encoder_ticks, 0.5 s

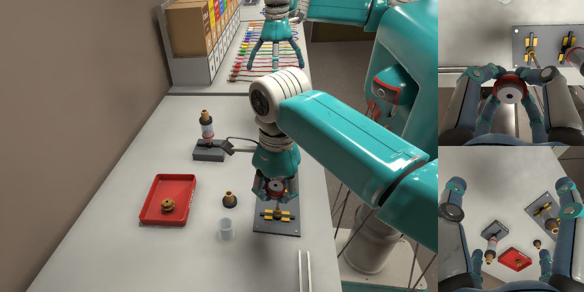R joints 93 29 -49 91 96 -114 -7, 416 -48 256, 0 0 -100, 0 100 0, 126, tips 0 -73 123, 72 0 123, 0 72 123, -72 0 123. L joints 70 78 -55 113 -82 96 4, 414 334 156, 0 0 -100, 67 -75 0, 21, tips 0 16 122, 17 0 122, 0 -18 122, -17 0 122. Torso joints 454. Base. Camera 425 689 564, 19 -76 -63, -98 -16 -10
3107,2376,1485,3081,3141,753,1968,126,0,-73,123,72,0,123,0,72,123,-72,0,123,2850,2936,1420,3338,1117,3138,2088,21,0,16,122,17,0,122,0,-18,122,-17,0,122,454,0,0,2048

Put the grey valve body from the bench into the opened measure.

3107,2376,1485,3081,3140,753,1968,126,0,-73,123,72,0,123,0,72,123,-72,0,123,2867,2874,1411,3384,1106,3140,2193,6,0,12,121,10,2,119,0,-11,119,-10,2,119,454,0,0,2048
